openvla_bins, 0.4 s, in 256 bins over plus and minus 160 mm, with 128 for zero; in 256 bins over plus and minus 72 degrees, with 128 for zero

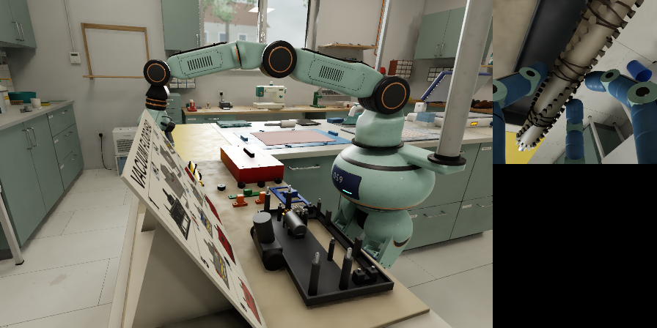R -299 -25 819, -19 94 27, -94 -9 -34, 35, tips 0 -37 150, 17 10 147, -17 10 147. Base. Camera 353, 2 -94 -33

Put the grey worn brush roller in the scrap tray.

127 146 134 128 128 128 37 128 128 128 128 128 128 128 128 128 128 128 128
